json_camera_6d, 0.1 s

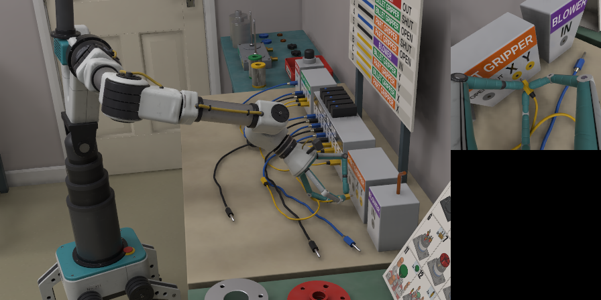R 317 132 1583, 76 64 6, -63 76 -15, 13, tips 0 -12 168, 11 7 167, -12 6 168. Base. Camera 877, -6 -89 -45
{"arm": {"position": [0.317, 0.132, 1.583], "rotation": [0.142, -0.080, -0.987, -0.629, 0.762, -0.153], "gripper": 0.013, "thumb": [0.000, -0.012, 0.168], "index": [0.011, 0.007, 0.167], "middle": [-0.012, 0.006, 0.168]}, "base": [0.000, 0.000, 0.000]}

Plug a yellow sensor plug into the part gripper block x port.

{"arm": {"position": [0.320, 0.132, 1.583], "rotation": [0.171, -0.114, -0.979, -0.615, 0.764, -0.196], "gripper": 0.000, "thumb": [0.000, -0.012, 0.168], "index": [-0.006, 0.004, 0.158], "middle": [0.007, 0.005, 0.158]}, "base": [0.000, 0.000, 0.000]}
